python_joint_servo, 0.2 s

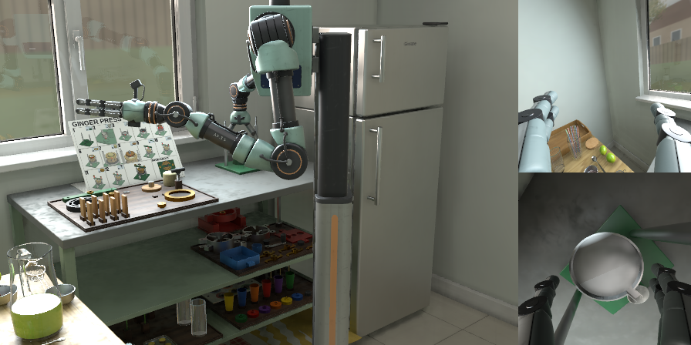R joints -21 71 49 91 -62 138, 237 -760 104, 0 0 -100, -100 5 0, 126, tips 0 -74 146, 12 73 147, -12 73 147. L joints -14 8 132 -3 -23 91, 548 249 419, 100 -2 9, -1 -98 -18, 126, tips 0 75 145, 12 -74 147, -12 -74 147. Torso joints 897. Base. Camera 24 1784 650, 5 -96 -26, -100 -5 -1
right.servo_j([-0.367, 1.238, 0.850, 1.582, -1.083, 2.405])
right.gripper.move(0.126)
right.move_thumb(0.000, -0.074, 0.146)
right.move_index(0.012, 0.073, 0.147)
right.move_middle(-0.012, 0.073, 0.147)
left.servo_j([-0.249, 0.143, 2.300, -0.060, -0.395, 1.587])
left.gripper.move(0.126)
left.move_thumb(0.000, 0.075, 0.145)
left.move_index(0.012, -0.074, 0.147)
left.move_middle(-0.012, -0.074, 0.147)
torso.move(0.897)
base.move(0.000, 0.000, 0.000)

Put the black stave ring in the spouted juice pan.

right.servo_j([-0.168, 1.216, 0.826, 1.397, -1.237, 2.313])
right.gripper.move(0.125)
right.move_thumb(0.000, -0.072, 0.146)
right.move_index(0.012, 0.071, 0.147)
right.move_middle(-0.012, 0.071, 0.148)
left.servo_j([-0.248, 0.146, 2.299, -0.062, -0.395, 1.591])
